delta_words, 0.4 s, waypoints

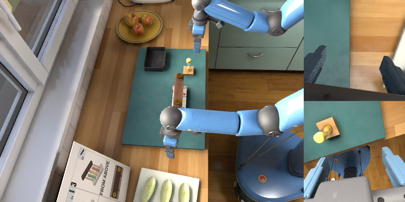R 118 904 865, 0 100 0, 26 0 97, 94. L -21 986 400, 0 100 0, -27 0 -96, 94. Camera 1066, -9 85 52, 99 11 0

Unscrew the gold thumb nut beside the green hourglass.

R right 0 L right 2 up 77 away 33 cw 14
